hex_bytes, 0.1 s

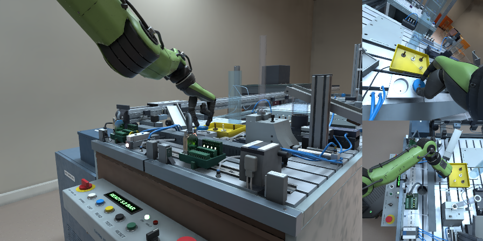R 67 136 804, 0 100 0, 95 0 31, 12, tips 16 29 124, 15 66 125, 6 45 63, -10 43 56. Camera 980, 0 15 99, 100 3 0

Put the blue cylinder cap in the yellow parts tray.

8007FF7E27FF800819FFF800800800800800800800800800800800800
